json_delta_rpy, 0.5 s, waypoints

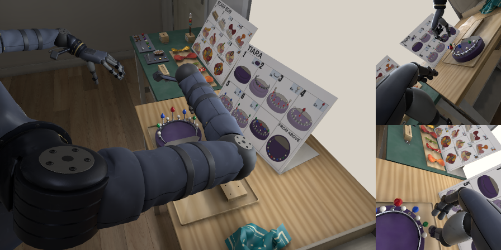R 635 2 131, 3 -2 -100, 92 39 2, 17, tips 15 31 124, 24 63 125, 6 64 125, -10 41 63, -22 41 56. L 547 366 145, 15 -31 -94, -41 84 -35, 96, tips 15 12 123, 21 -106 124, 4 -106 125, -13 -107 122, -28 -104 102. Base. Camera 7 -477 738, 59 47 -66, 63 -78 1

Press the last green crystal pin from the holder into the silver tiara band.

{"right": {"position": {"x": -37.5, "y": -15.5, "z": 64.4}, "rotation": {"roll": -0.4, "pitch": -0.2, "yaw": 0.0}, "grip": 0.73, "thumb": {"thumb_x": 0.0, "thumb_y": -26.7, "thumb_z": 0.1}, "index": {"index_x": 0.0, "index_y": 27.0, "index_z": 0.0}, "middle": {"middle_x": 0.0, "middle_y": 25.6, "middle_z": 0.0}, "ring": {"ring_x": 0.0, "ring_y": -0.2, "ring_z": 2.7}, "little": {"little_x": 0.9, "little_y": -2.1, "little_z": 4.2}}, "left": {"position": {"x": -0.1, "y": -0.2, "z": -0.2}, "rotation": {"roll": 0.2, "pitch": 0.1, "yaw": 0.6}, "thumb": {"thumb_x": 0.0, "thumb_y": -0.1, "thumb_z": 0.0}}, "base": {"forward": 0.1, "left": 0.0, "turn_left": 0.1}}
